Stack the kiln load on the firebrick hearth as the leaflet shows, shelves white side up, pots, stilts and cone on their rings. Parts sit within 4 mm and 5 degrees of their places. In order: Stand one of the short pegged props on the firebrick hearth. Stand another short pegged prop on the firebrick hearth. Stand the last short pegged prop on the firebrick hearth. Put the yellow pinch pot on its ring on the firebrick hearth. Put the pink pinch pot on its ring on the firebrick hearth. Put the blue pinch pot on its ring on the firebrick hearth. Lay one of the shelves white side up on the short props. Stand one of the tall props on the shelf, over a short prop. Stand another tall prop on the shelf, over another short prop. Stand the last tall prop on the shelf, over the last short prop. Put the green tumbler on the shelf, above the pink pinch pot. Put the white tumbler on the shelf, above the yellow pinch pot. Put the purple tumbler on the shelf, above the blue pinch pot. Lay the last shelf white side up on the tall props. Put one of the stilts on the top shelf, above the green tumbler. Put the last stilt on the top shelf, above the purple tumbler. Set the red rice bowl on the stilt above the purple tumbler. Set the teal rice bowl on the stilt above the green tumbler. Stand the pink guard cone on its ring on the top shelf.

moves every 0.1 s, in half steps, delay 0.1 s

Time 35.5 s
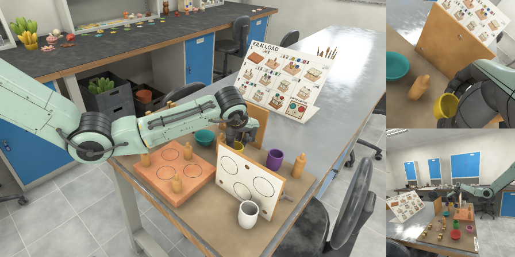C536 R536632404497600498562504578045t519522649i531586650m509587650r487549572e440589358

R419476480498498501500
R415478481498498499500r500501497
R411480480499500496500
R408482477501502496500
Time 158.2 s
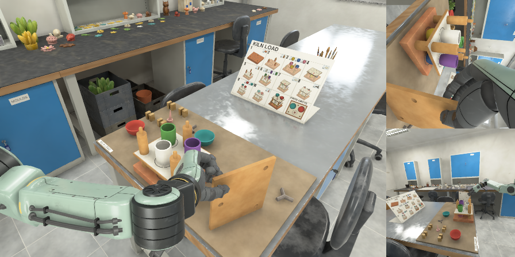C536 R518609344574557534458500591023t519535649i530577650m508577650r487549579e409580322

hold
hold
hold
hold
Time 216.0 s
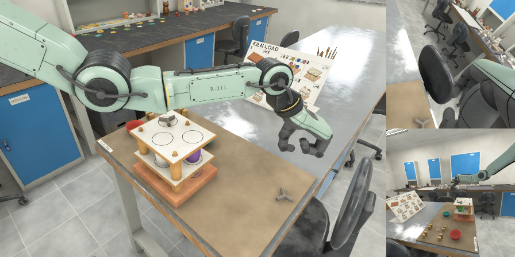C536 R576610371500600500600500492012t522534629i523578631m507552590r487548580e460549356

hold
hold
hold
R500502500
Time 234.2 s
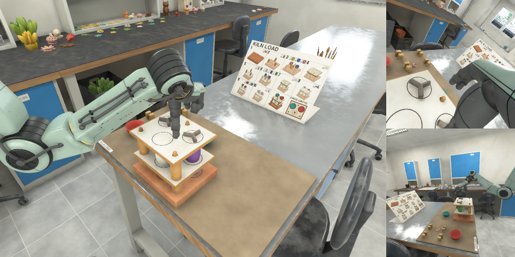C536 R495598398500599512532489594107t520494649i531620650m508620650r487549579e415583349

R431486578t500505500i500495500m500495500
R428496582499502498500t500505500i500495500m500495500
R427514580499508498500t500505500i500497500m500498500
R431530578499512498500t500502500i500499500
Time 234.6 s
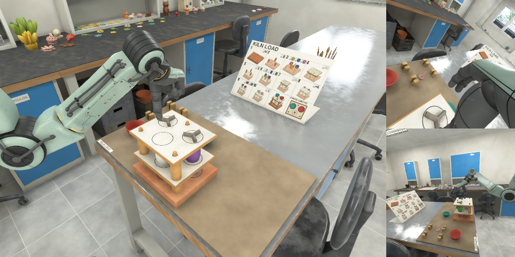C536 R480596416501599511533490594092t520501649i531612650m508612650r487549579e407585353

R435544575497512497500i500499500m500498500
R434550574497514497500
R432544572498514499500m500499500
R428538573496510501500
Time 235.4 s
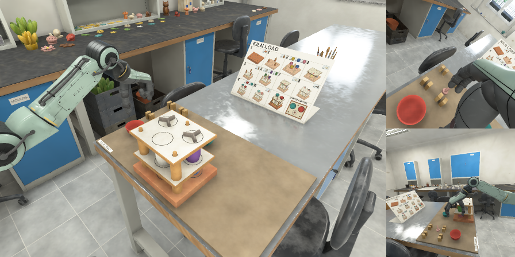C536 R448617449501600502549498587089t520502649i531610650m508610650r487549579e388588354

R466590533497502503500
R482590516
R493574506
R498550501
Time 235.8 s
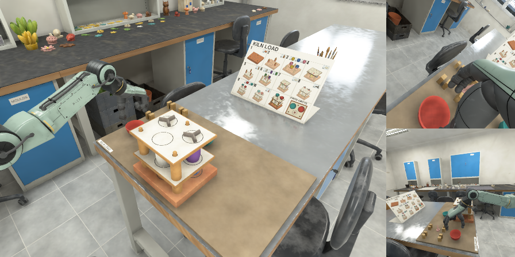C536 R442634454500600499550501587089t520502649i531610650m508610650r487549579e386589354

R499524498
hold
hold
R502516499
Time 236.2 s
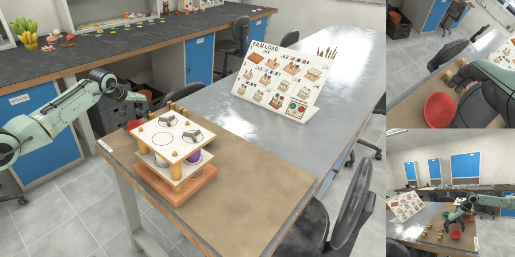C536 R442639454500600500550500587089t520502649i531610650m508610650r487549579e386589353

R502532501t500502500i500497500m500498500
R502538501t500505500i500494500m500495500
R502532499t500505500i500494500
R502518499t500505500i500494500m500495500
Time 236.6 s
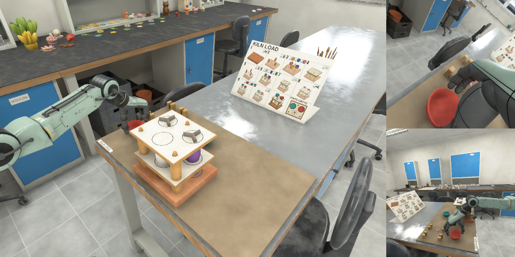C536 R443645454500600500550500587083t520505649i530606650m508607650r487549579e386589353

R500506500t500505500i500494500m500495500
Rt499500500i500494500m500495500
Ri500499500m500495500
Rt500499500m500495500
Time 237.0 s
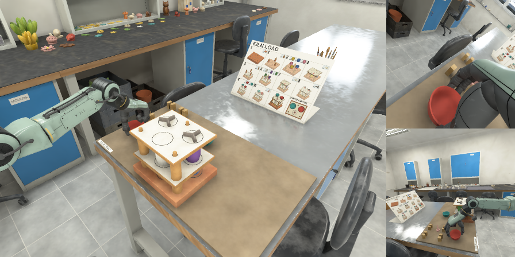C536 R443647454500600500550500587075t519507649i531601650m508601650r487549579e386589353

Rm500495500
Rm500495500
Rm500495500
R500496500t500503500i500499500m500499500
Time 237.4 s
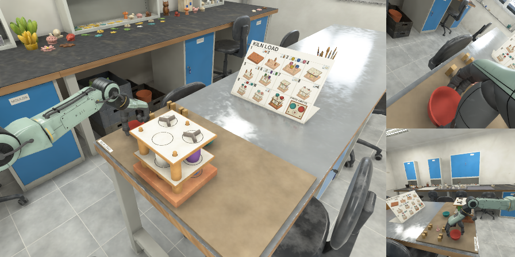C536 R443647454500600500550500587074t519506648i531602650m508596650r487549579e386589353

R500482500t500508500i500497500m500499499r500500499
R500462500t500513500i500495500m500497499r500500496
R502436499t500513500i500494500m500495499
R505414496t501513500i499492500m500493499r500500496
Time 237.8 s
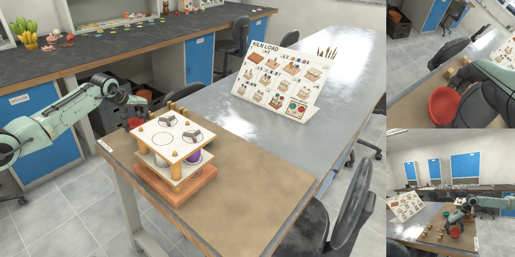C536 R443641454500600500550500587071t519509648i531601650m508596650r487549577e386589353

R512402490r500500497
R520400484m500493499r500500497
R534406473r500500497
R548414463r500501497
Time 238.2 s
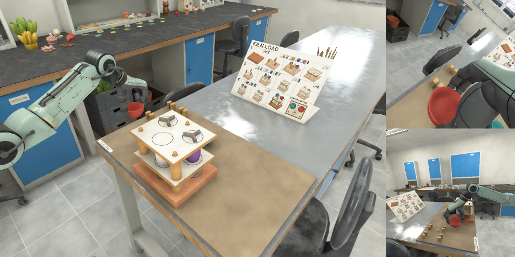C536 R446620451500600501550499587070t519509649i531600650m508596650r487549573e387588355

R561430451
R570446440r500501497
R573458435
R572462433
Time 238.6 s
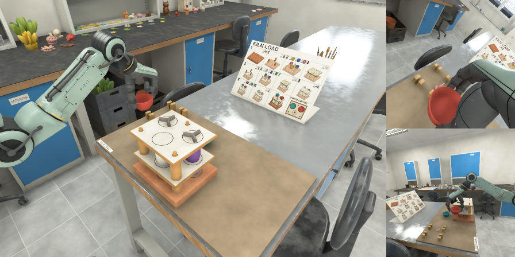C536 R459606440500600501550499587070t519509649i531600650m508596650r487550570e393588357

R569464430r499501498
R568462428
R566462426
R565464425
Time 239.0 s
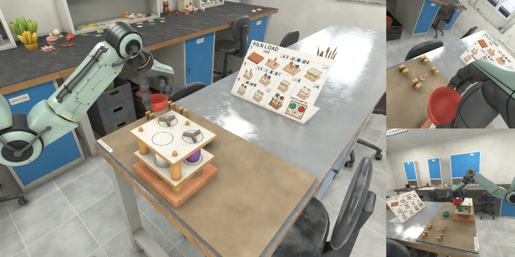C536 R475598424500600501550499587070t519509649i531600650m508596650r486551567e400586357

R565470425
R565474425
R567480422
R567486422
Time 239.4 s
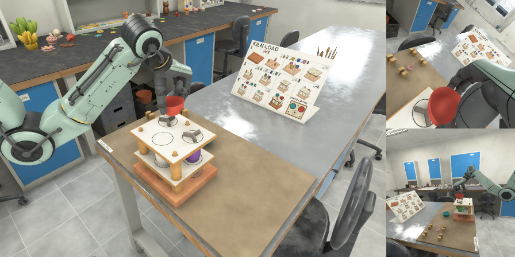C536 R491591405500600501550499587070t519509649i531600650m508596650r486551567e413583354

R564498427
R559512437
R538524460
R517530480
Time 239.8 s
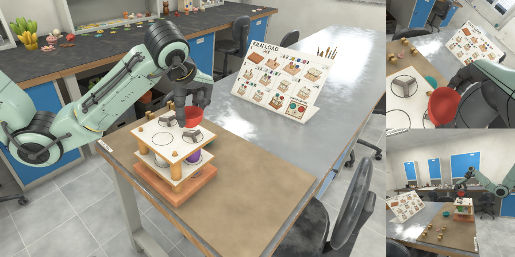C536 R503593392499600501550500587070t519509649i531600650m508596650r486551567e420581351

R503520495
R498506501
hold
hold
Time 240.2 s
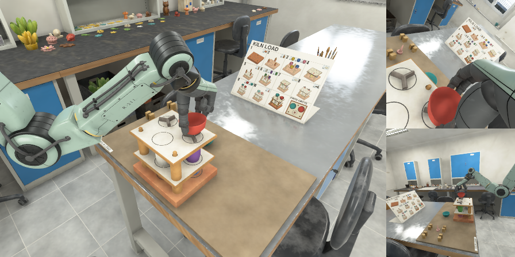C536 R504596391500600500550500587070t519509649i531600650m508596650r486551567e419581350

R500502500501500502500
R501502502501500504500
R501502502502500506500
R500502500502500506500
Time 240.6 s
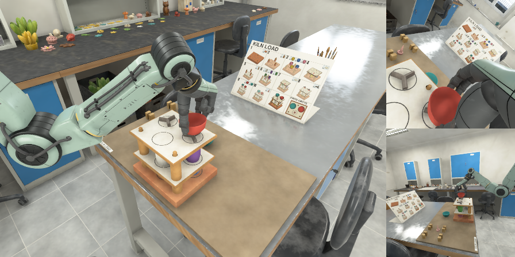C536 R504596391498600501550500587070t519509649i531600650m508596650r486551567e420581350

R502504499504500505500
R502504499504500505500
R502508499
R500512500t500510500i500495500m500495499r500501500
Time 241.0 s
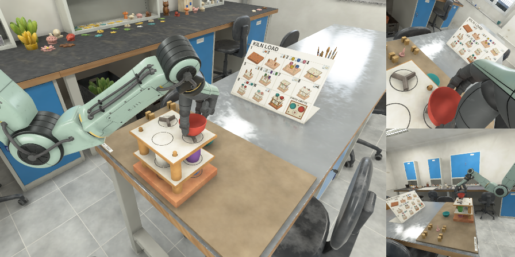C536 R504597391494600503550500587070t519509649i531600650m508596650r486551567e421580350

R498510501t500503500i500498500m500498500
Rt500499500i500501500m500501500r500499500
Rr500499500
Ri500501500m500501500
Rt500499500i500501500m500501500
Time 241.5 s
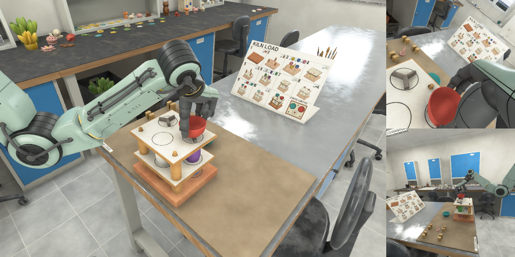C536 R504599391494600503550500587073t519507649i531602650m508597650r486551567e421581350

Rt500497500i500503500m500503500
Rt500493500i500507500m500509500r500499504
Rm500511500r500499506
Rt500497500r501497508
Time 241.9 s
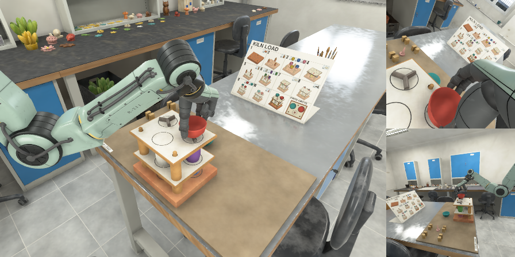C536 R504599391494600503550500587086t519501649i531608650m508605650r486550571e421581350

Rt500501500r501499507
Rt500502500r500500506
hold
Rr500500502
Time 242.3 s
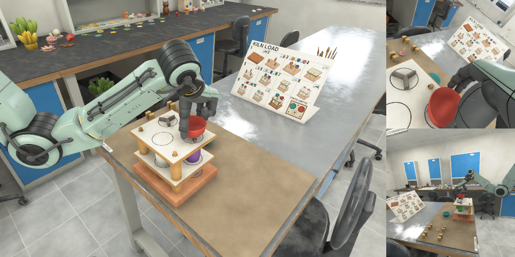C536 R504599391494600503550500587088t519502649i531609650m508609650r486549579e421581350

hold
Rr500500501
hold
R499496498
R499480498
R500464500501502502500i500501500m500501500
R504454515499510502500
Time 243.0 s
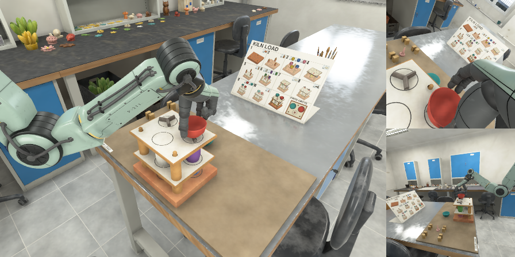C536 R504597391494600503550500587088t519502649i531609650m508609650r486549580e421580350

R508452535496518501500
R512466557496526501500m500501500
R518484574496532501500
R520508582498534499500
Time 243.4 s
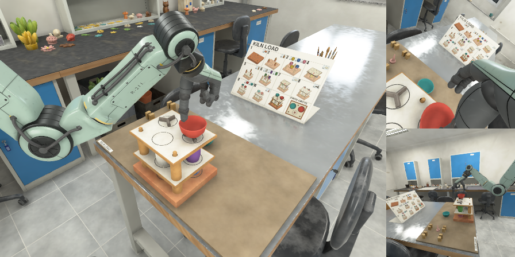C536 R506588398493600502561503579088t519502649i531610650m508610650r486549580e426578354

R524526581498536494500
R520542567500536492500
R515550552499534490500
R511548538500536492500
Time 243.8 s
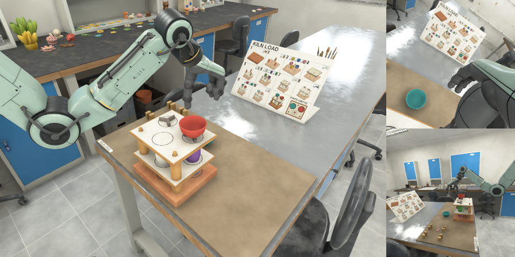C536 R511594416496600502582502557089t519502649i531610650m508610650r486549580e422578364

R507540531500536494500
R504534528499536496500
R503530526499536498500
R505528526499536498500
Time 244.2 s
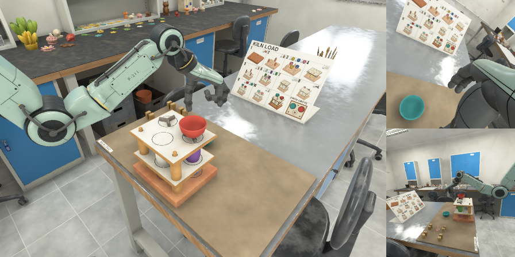C536 R513602423499600502593500536089t519502649i531610650m508610650r486549580e419579367

R505528526498536499500
R503530526498536499500
R503534524499536498500
R503540524500536500500
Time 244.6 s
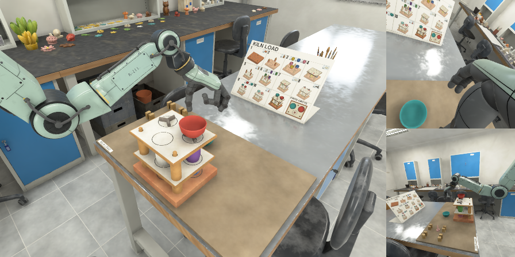C536 R514608428500600501600500508089t519502649i531610650m508610650r486549580e418578372

R503546524498536501500
R503562524498534501500
R502574522500532500500
R501584516500526500500
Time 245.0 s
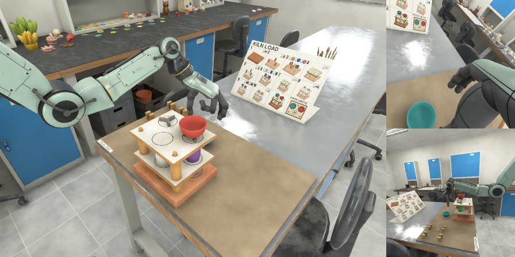C536 R514621434499600500597501477089t519502649i531610650m508610650r486549580e421573381

R501584510499518498500
R501566504499510498500
R498544501
R498522501
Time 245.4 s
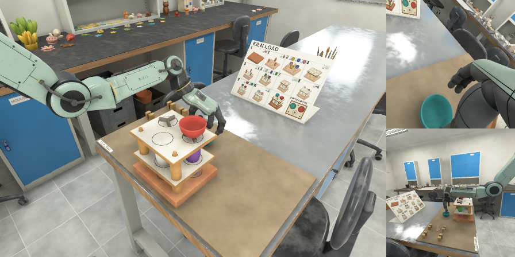C536 R515637436500600499594500466089t519502649i531610650m508610650r486549580e422571384

hold
hold
hold
R502516499
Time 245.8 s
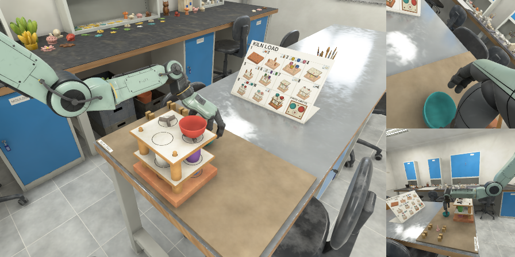C536 R515639436500600500594500466089t519502649i531610650m508610650r486549580e422571384

R502532499t500502500i500498500m500498500
R500536500500502500500t500505500i500495500m500495500
R500530500t500505500i500495500
R500516500t500505500i500495500m500495500
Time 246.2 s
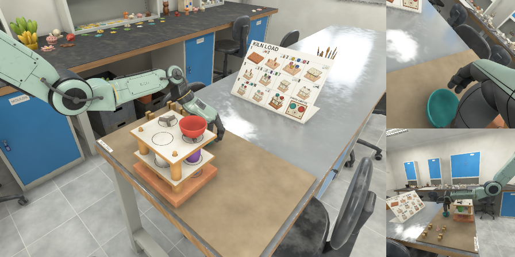C536 R515646436500600500594500465083t519505649i531607650m508607650r486549580e424570385

R499504498t500505500i500495500m500495500
Rt500505500i500495500m500495500
Rt500505500i500495500m500495500
Rt500499500i500495500m500495500
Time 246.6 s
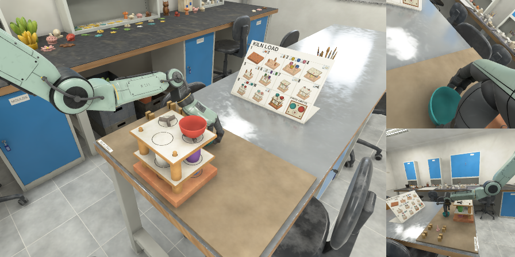C536 R515647436500600500594500465072t519510649i531601650m508601650r486549580e424570385

Ri499500500m500495500
Rt500503500i500499500m500499500
R498500501t501509500i500498500m500499500r500500498
Rt501514500i500495500m500498499r500500496
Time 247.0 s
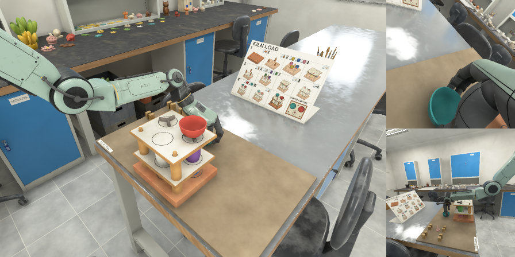C536 R515647436500600500594500465070t519510649i531600650m508599650r486549580e424570385

Rt501513500m500496499
R500492500t500513500i499493500m500494499r500500496
R502476499r500500497
R500454500r500500497
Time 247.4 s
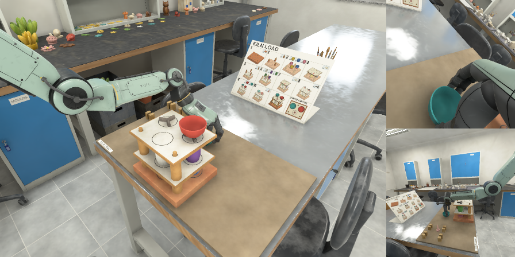C536 R515645436500600500594500465068t519512649i531600650m508599650r486549574e423570385

R498430499500498500500t501512499r500501497
R495414497500496500500
R492406494501494502500r500501497
R486404489501492502500
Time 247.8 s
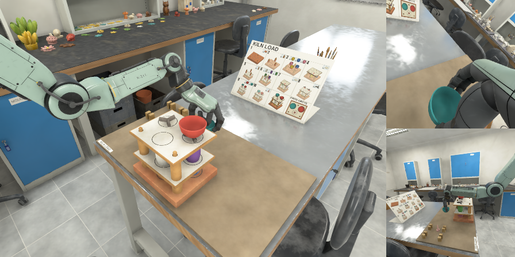C536 R514629436500600500594500467068t519512649i530600650m508599650r486550572e421572383

R480406483501488502500r500501497
R470412475498482501500
R460418470498476501500
R452428464501472502500r500501499
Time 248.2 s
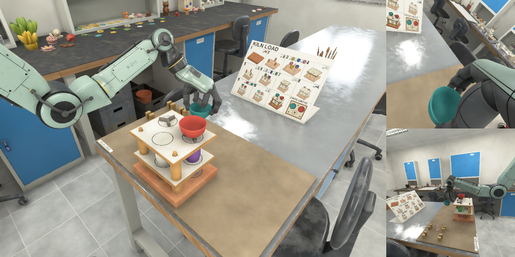C536 R507607431501600501598499481068t519512649i530600650m508599650r486551568e416577377

R445436456500470500500
R440440451499472498500
R437442448501478496500
R437458448499480498500
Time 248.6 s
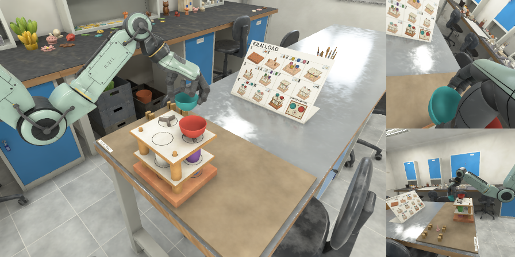C536 R496595422503600502600497499068t519512649i530600650m508599650r486552568e409581370

R437488448497476503500
R448514457496478507500
R469526474498486507500
R488524487497492505500
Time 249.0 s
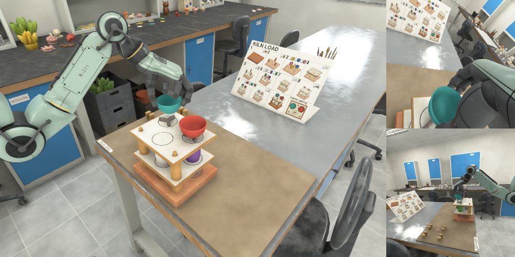C536 R484593412501600501599499515068t519512649i530600650m508599650r486552568e400586360

R497514497
R498504501
hold
hold
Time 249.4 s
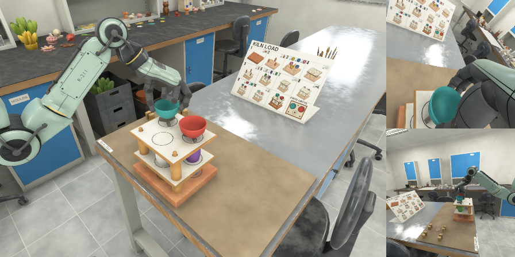C536 R483596411500600500598500517068t519512649i530600650m508599650r486552568e398587358

hold
R500506500502500499500
R501514502504500499500
R498516501
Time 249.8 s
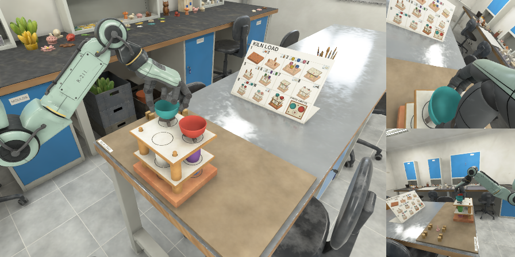C536 R483597411500600501598500517068t519512649i530600650m508599650r486552568e397587357

R498512501t501509500i500495500m500496500
R500506500t500503500i500498500m500498500
Rt500499500i500501500m500501500
hold
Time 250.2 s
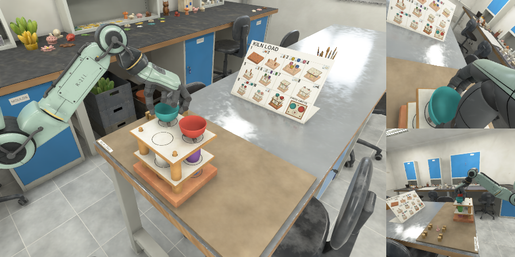C536 R482599411500600501598500517070t519511649i531600650m508599650r486552568e396587356

R500500500i500501500m500501500
Rt500499500i500501500m500501500
Rt500497500i500503500m500503500
Rt500493500i500507500m500508500r500499503
Rt500493500i500508500m500508500r500499506
Ri500505500r500499506
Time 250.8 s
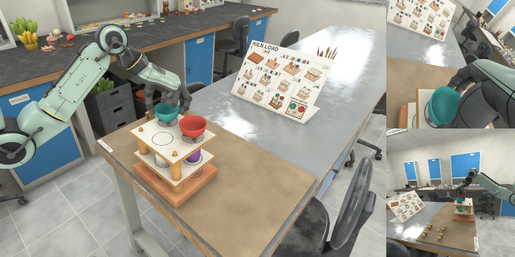C536 R482599411500600501598500517081t519506649i531606650m508606650r486551569e396587356

Rr500499507
Rr500499505
Rr500498505
hold
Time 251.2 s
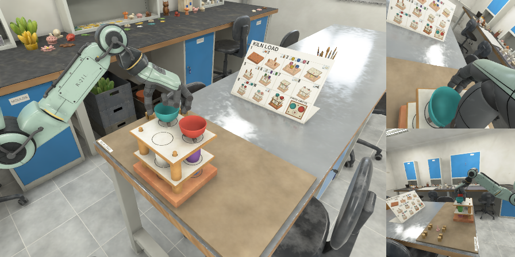C536 R482599411500600501598500517088t519502649i531609650m508609650r486550577e396587356

Rt500501500
hold
hold
R499482498
R500462500t500501500m500498500
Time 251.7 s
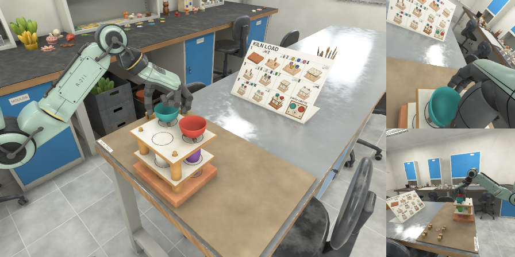C536 R482597411500600501598499517087t519503649i531609650m508609650r486548579e396587356

R501450510500492500500t500505500i500496500m500495500
R501446525500482500500t500508500i500493500m500492500
R502462541498474501500t500511500i500490500m500490500
R501480554498468501500t500511500i500489500m500489500
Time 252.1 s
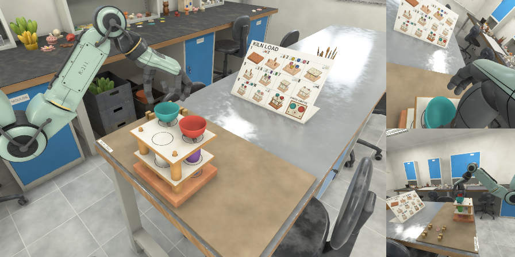C536 R483588415501600502596499526076t519509649i531604650m508603650r486548579e401586360

R502492556500464500500t500510500i500489500m500489500
R502496556502464499500t500510500i500489500m500489500
R501500554502464499500t500509500i500489500m500489500
R502504556499464498500t500509500i500489500m500488500
